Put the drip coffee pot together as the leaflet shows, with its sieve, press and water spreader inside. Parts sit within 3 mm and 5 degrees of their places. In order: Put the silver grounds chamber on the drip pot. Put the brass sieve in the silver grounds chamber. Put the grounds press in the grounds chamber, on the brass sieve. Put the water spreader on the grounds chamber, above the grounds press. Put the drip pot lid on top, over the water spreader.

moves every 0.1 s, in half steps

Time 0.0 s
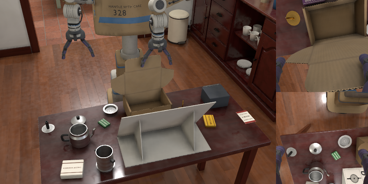C538 R422689581500600499599500515126t500426646i500574647e376611605 L522701581500600499401500484126t500575646i500426647e563615612

R501496504 L501498504
L504494494
L508488478e484488503
L512482460e472484503
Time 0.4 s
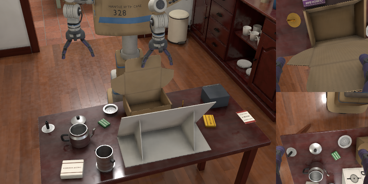C538 R422689582500600500599500515126t500426646i500574647e376611605 L523700577500600500401500484126t500575646i500426647e562614612

L514478447e463490502
L514478442
L516480446
R503498503 L514482455
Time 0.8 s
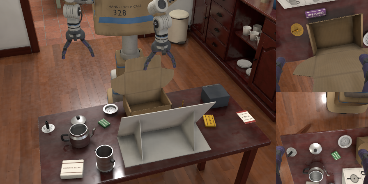C538 R422689582500600500599500515126t500426646i500574647e376611605 L526696565500600500401500484126t500575646i500426647e553613612

L514484466
L510490480
L506494492
hold
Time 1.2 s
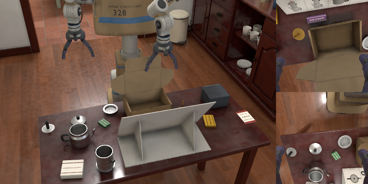C538 R422689582500600500599500515126t500426646i500574647e376611604 L527694560500600500401500484126t500575646i500426647e547614612

hold
hold
L502498506
L503498508
L503496509
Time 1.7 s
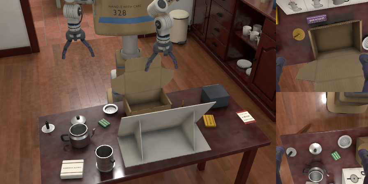C538 R422689582500600500599500515126t500426646i500574647e376611604 L527694560500600499401500484126t500575646i500426647e547614612

L503496509
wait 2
L504498505
hold
B502501501
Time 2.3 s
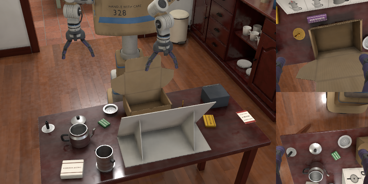C538 R422689582500600500599500515126t500426646i500574647e376611605 L527694561500600499401500484126t500575646i500426647e548614612

B506504503
B513508506
L505500503 B520512508
B527515511
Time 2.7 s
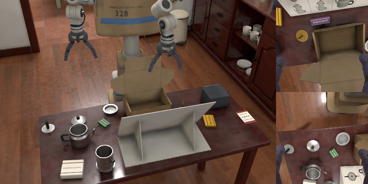C538 R428689576500600500599500517126t500426646i500574647e382611598 L533694557500600499402500483126t500575646i500426647e553614609

B532518514
B536521516
B539523516
B540524517
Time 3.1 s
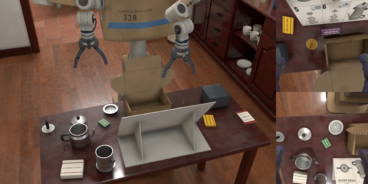C538 R443689560500600500598500521126t500426646i500574647e396611580 L549694546500600499402500478126t500575646i500426647e567614598

B539523517
R499496504 B539523517
B537522516
B532519514
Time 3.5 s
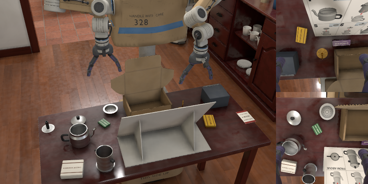C538 R461689544500600500597500526126t500426646i500574647e412611562 L568694535500600500404500473126t500575646i500426647e583614588

B528516512
B521512509
B514508506
B507504503
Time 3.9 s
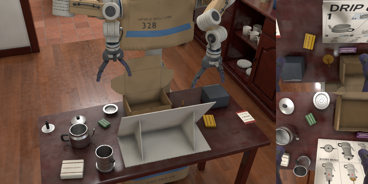C538 R472689535500600500596500528126t500426646i500574647e422611552 L579694529500600500404500471126t500575646i500426647e592613583

hold
hold
hold
hold
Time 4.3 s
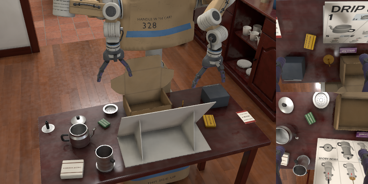C538 R472689535500600500596500529126t500426646i500574647e423611551 L579694529500600499404500471126t500575646i500426647e593614582

hold
hold
hold
R496506489497498499500t500503500i500497500e502500499
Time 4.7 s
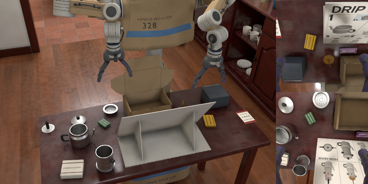C538 R472689534500600500596500529126t500426646i500574647e423611551 L579694529500600500404500471126t500575646i500426647e592614582

R491516473496496499500t500512500i500488500e500500500
R484524459493492498500e497496503
R478530453489490497500t500510500i500489500e489500506
R471534444485488494500t500507499i500496499e481512506
